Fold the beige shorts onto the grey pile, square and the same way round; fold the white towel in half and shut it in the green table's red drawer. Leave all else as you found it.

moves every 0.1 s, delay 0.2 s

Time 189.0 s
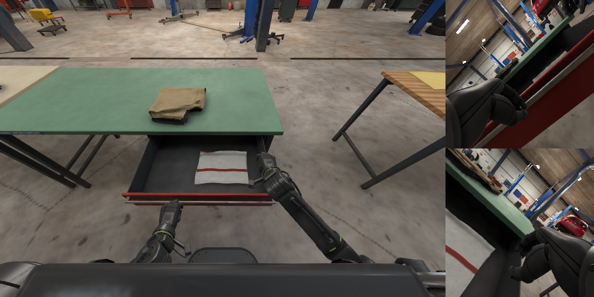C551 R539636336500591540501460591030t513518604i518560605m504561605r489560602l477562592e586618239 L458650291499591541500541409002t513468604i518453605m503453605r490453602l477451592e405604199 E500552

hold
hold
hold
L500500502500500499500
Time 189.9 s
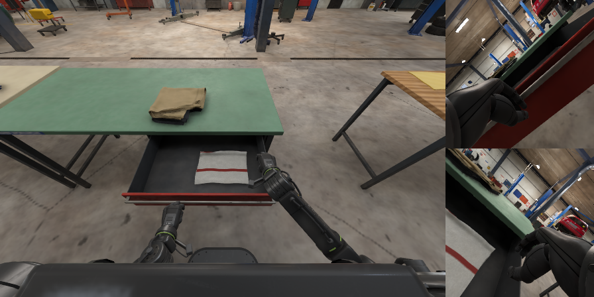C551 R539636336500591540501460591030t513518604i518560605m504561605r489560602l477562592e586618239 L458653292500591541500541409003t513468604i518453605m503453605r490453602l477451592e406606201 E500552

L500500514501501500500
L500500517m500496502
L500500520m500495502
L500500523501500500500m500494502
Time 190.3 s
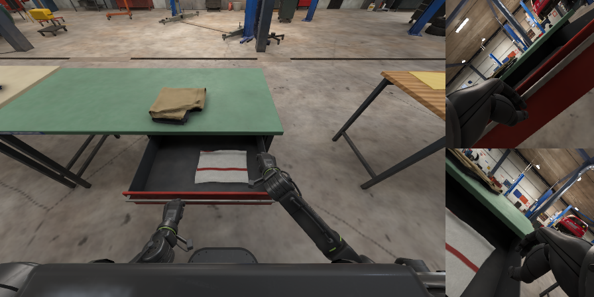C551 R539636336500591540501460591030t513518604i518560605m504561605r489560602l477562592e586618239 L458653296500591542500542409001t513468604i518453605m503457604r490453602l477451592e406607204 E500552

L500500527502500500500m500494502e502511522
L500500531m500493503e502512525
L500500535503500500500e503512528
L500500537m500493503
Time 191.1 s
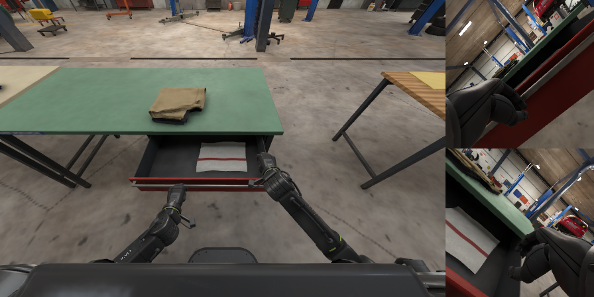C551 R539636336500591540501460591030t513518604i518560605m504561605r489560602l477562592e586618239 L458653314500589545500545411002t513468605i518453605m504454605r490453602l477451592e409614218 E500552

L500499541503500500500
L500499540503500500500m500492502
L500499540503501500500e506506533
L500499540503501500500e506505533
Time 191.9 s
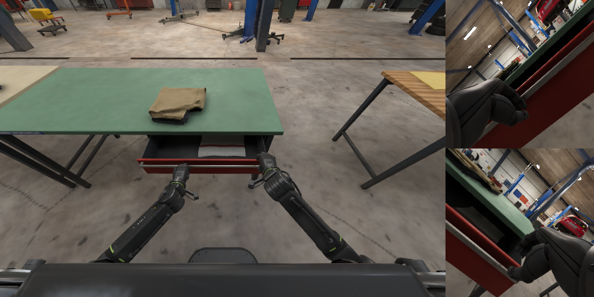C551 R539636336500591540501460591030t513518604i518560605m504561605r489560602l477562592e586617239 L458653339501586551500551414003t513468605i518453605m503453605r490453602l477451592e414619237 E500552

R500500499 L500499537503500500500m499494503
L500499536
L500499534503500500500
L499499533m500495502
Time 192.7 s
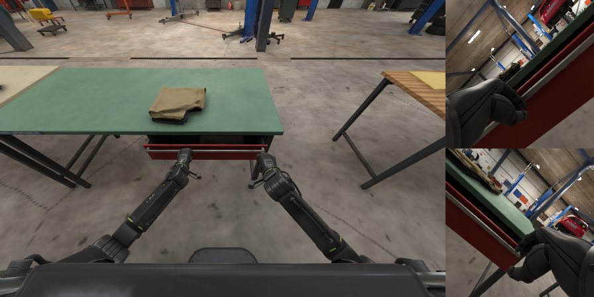C551 R539636336500591540501460591030t513518604i518560605m504561605r489560602l477562592e586618238 L458653360500584555500555416003t513468605i518453605m503452606r490453602l477451592e421620252 E500552

L500499518m500496501
L500499516
L500499513e503496513
L500499511501500500500e502496511
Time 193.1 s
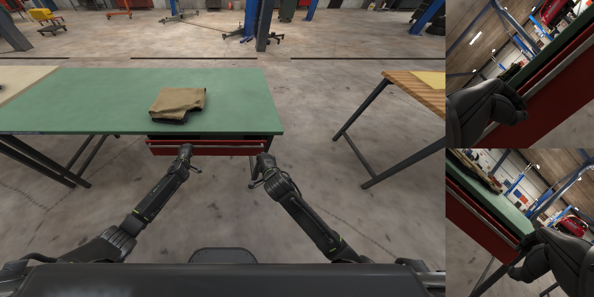C551 R539636335500591540501460591030t513518604i518560605m504561605r489560602l477562592e586617238 L458653368500582557500557418003t513468605i518453605m503453605r490453602l477451592e424619258 E500552

Le501497507
hold
L500500501m499497501
hold
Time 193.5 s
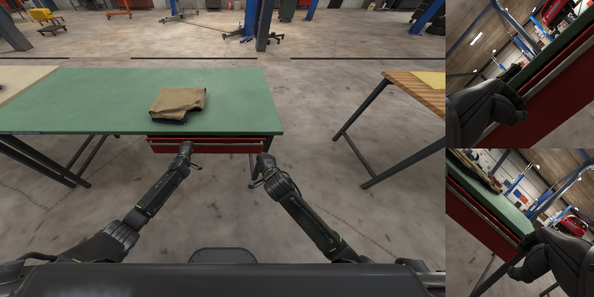C551 R539636335500591540501460591030t513518604i518560605m504561605r489560602l477562592e586617238 L458653371500582557500557418003t513468605i518453605m504452605r490453602l477451592e425618260 E500552

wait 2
L499500501
L499500503
L499500505m500498501
L500500507
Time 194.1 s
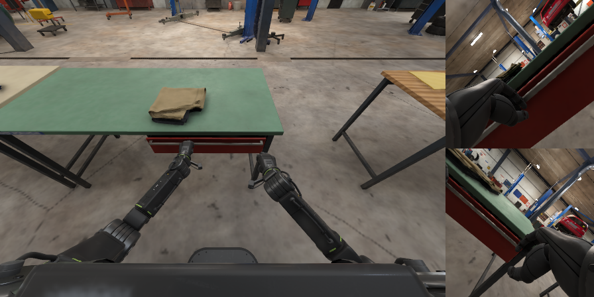C551 R539636335500591540501460591030t513518604i518560605m504561605r489560602l477562592e586618238 L458653372500582557500557418003t513468605i518453605m503453605r490453602l477451592e425618261 E500552

L500501508
L500501508
L500501508m500497502
L500501508
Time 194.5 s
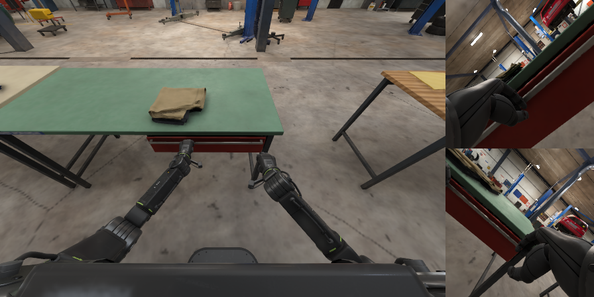C551 R539636336500591540501460591030t513518604i518560605m504561605r489560602l477562592e586618238 L458653374500582558500558418003t513468605i518453605m503453605r490453602l477451592e426618263 E500552

L500501507
L500500507
L500500507m501499500
L500500506
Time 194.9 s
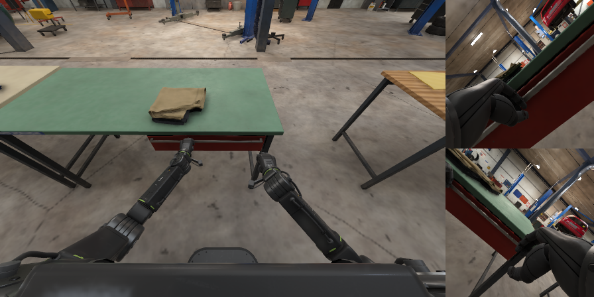C551 R539636335500591540501460591030t513518604i518560605m504561605r489560602l477562592e586618238 L458653377500582557500557418003t513468605i518453605m503452606r490453602l477451592e427617265 E500552

L500499505
L500499504m500501499
L500499505
L500500506m499499500
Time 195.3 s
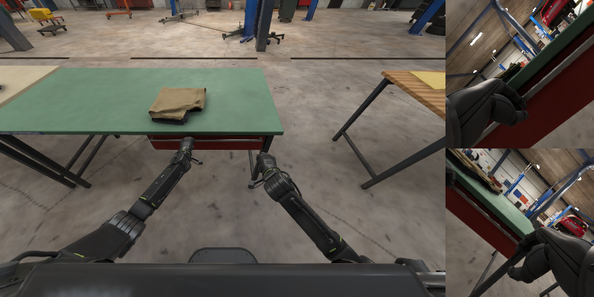C551 R539636335500591540501460591030t513518604i518560605m504561605r489560602l477562592e586617238 L458653378500582557500557418002t513468605i518453605m504454605r490453602l477451592e428616266 E500552

R500500500 L500500506m499497501
L499501506m499495502
L499501506m499492504
L500500500m499490505
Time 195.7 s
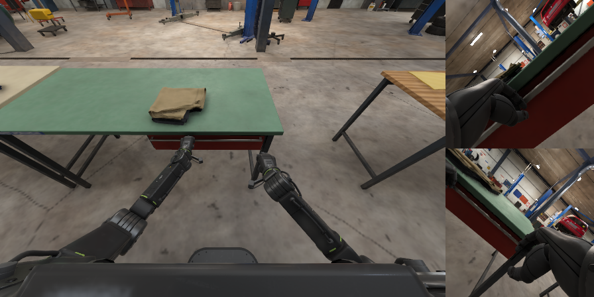C551 R539636336500591540501460591030t513518604i518560605m504561605r489560602l477562592e586618239 L458653380500582558500558418000t513468605i518453605m504459602r490453602l477451592e429616268 E500552

L499501499m499488506
Lm499487506
Lm499486505
L499501501m499486505
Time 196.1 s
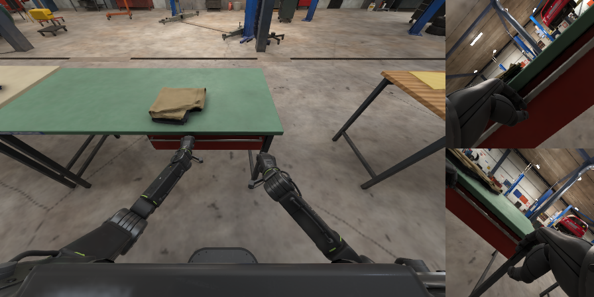C551 R539636336500591540501460591030t513518604i518560605m504561605r489560602l477562592e586618239 L458653380500582558500558418000t513468605i518453605m503458603r490453602l477451592e429616268 E500552

Lm499485505
Rt500499500i500501500m500501500r500502500l500502500 Lt500501500i500499500m499484505r500499500l500499500
Rt500493500i500507500m500507500r500507500l500506500 L498501499t500506500i500494500m500478504r500493500l500494500
R500499499t500487500i500513500m500512500r500512500l500512500 L498501496t500512500i500488500m500474503r500492500l501492500
Rt500483500i500516500m500516500r500515500l500513499 L498499490499500500500t500516500i500484500m500462500r500488500l500489500
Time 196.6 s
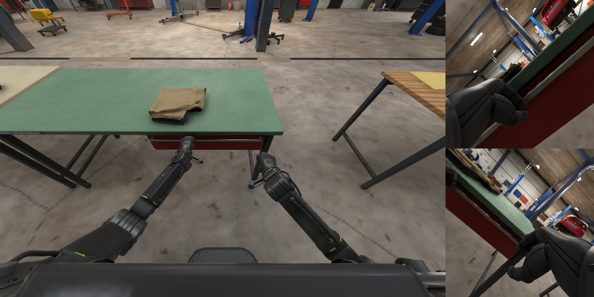C551 R539636336500591540501460591033t513517604i518562605m504562605r489563602l477565592e586618239 L458653379500582558500558418003t513470605i518452605m504456604r490451602l477449592e429616267 E500552

R501498498t500482500i500517500m500517500r500516500l500513497 L498499485498500500500t500518500i500482500m501459497r500486501l499483500
R502498498t500482499i500516499m500518500r500518500l500511496 L497497479t500519500i500479500m501459495r500482501l499482500
R502497498i500509499l500508496 L497495474498501500500t500519500i500480500m501462494r500479500l500482498
R502497497i500505499l499507497 L497494470497501500500t500518499i500484500m500486499r500482499l501486495
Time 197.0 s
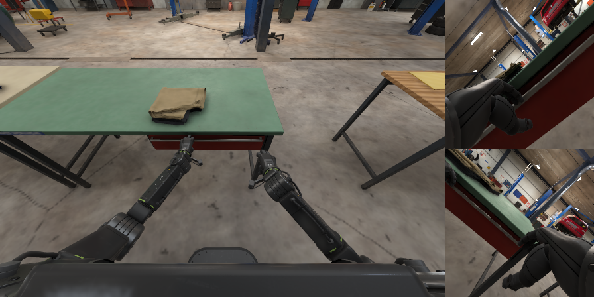C551 R539636335500591540501460591076t513495604i518584606m503583606r489583603l477581589e586617238 L457653375500582557500557418054t513490605i518430605m504417603r490434603l476430593e426617264 E500552

R502497496i500502499l499505497 L497492467t500515498i500488499m499502504r500485499l501490496
R502497496 L497491468497500500500i500493499m499509506
R502497497 L496490469497500500500m499508504r500494500l499494497
R502497497 L495490470497500500500r500496500l499495497e478496482
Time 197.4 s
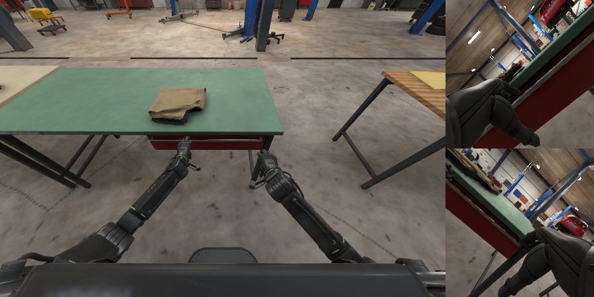C551 R540635334500591540501460591081t513489603i518587605m503590606r489590602l476587586e587617237 L456651365500584555500555416081t513509603i518412605m504406604r490414602l477417589e420618256 E500552

R502497497 L495489470496500500500
R502497497 L495488470496500500500
R503497497 L495486471496500500500
R503497497 L495485471496500500500
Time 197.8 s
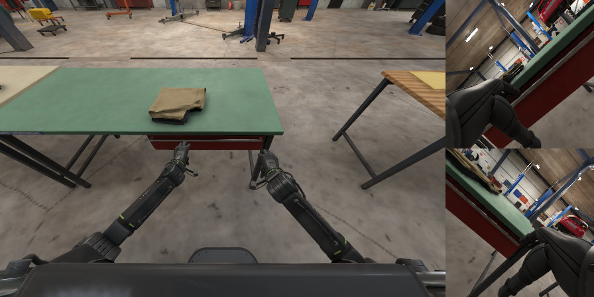C551 R540634334500591540501460591081t513489603i518585605m503590606r489590602l476588585e588617237 L455647356500586551500551414081t513511603i518412605m503410605r490410602l477415587e413617250 E500552

R503497497 L495483472497500500500
R502497497 L495482472496500500500
R502497497 L494481472496500500500
R502497497 L494480473496500500500
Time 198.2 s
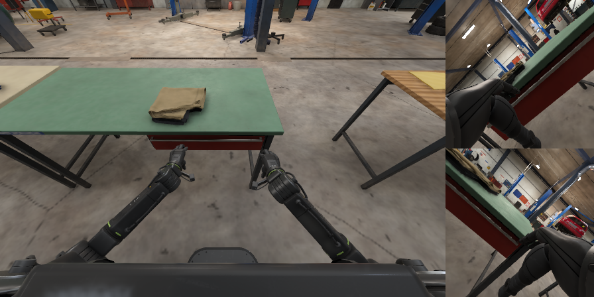C551 R541634333500591540501460591081t513489603i518585605m503590606r489590602l476588585e589616236 L453643347500588548500548412081t513511603i518412605m503410606r490410602l477415587e407615245 E500552

R502497497 L494479473496500500500
R502497497 L494479475497500500500e480487491
R502498497 L494480477497500500500
R502498497 L495483482
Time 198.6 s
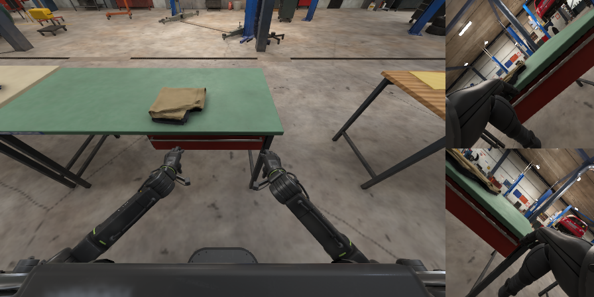C551 R542633332500591540501460591081t513489603i518585605m503590606r489590602l476588585e590616236 L451636339500590544500544410081t513511603i518412605m503410606r490410602l477415587e402611241 E500552

L496486486498500500500
L498491490
hold
hold
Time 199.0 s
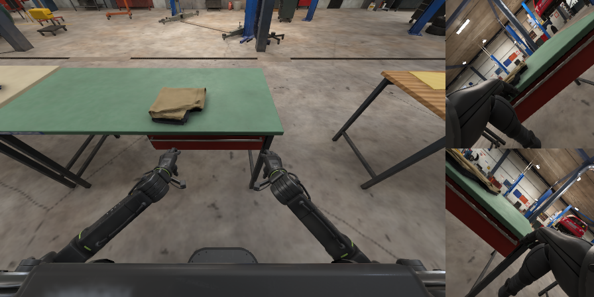C551 R542632332500591540501460591081t513489603i518585605m503590606r489590602l476588585e590615235 L450632334500591542500542409081t513511603i518412605m503410606r490410602l477414587e397608240 E500552

hold
hold
hold
hold
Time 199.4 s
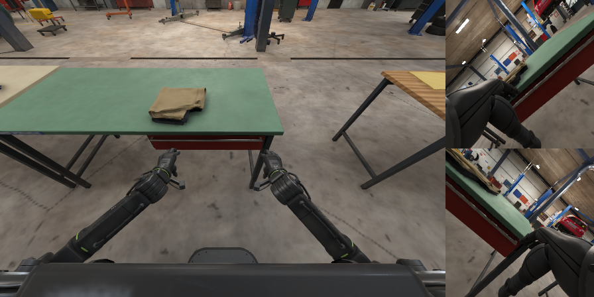C551 R542632332500591540501460591081t513489603i518585605m503590606r489590602l476588585e590615235 L450632334500591542500542409081t513511603i518412605m503410606r490410602l477414587e397608240 E500552

hold
hold
hold
hold
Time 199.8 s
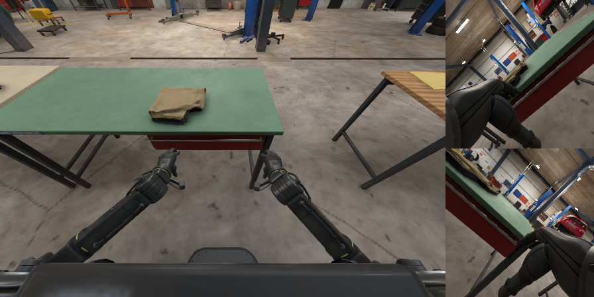C551 R542632332500591540501460591081t513489603i518585605m503590606r489590602l476588585e590615235 L450632334500591542500542409081t513511603i518412605m503410606r490410602l477414587e397608240 E500552

hold
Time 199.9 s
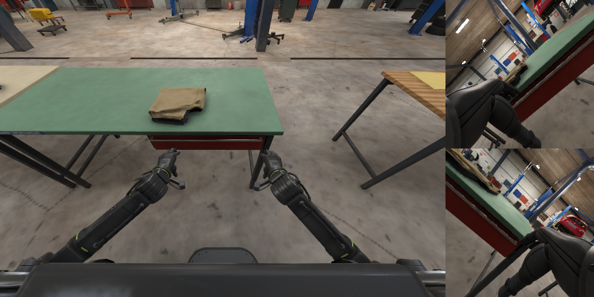C551 R542632332500591540501460591081t513489603i518585605m503590606r489590602l476588585e590615235 L450632334500591542500542409081t513511603i518412605m503410606r490410602l477413587e397608240 E500552

hold
hold
hold
hold
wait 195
done
